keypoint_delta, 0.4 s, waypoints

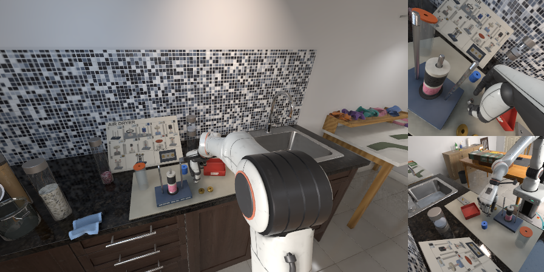R -48 577 666, 0 100 0, -40 0 92, 14, tips 21 41 176, 21 94 178, 9 60 103, -14 57 94, -30 56 84. Camera 618, 0 46 89, 100 0 0

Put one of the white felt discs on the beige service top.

R500492500498499504502499496t500500500i500499500m499501502r500501500l500500500
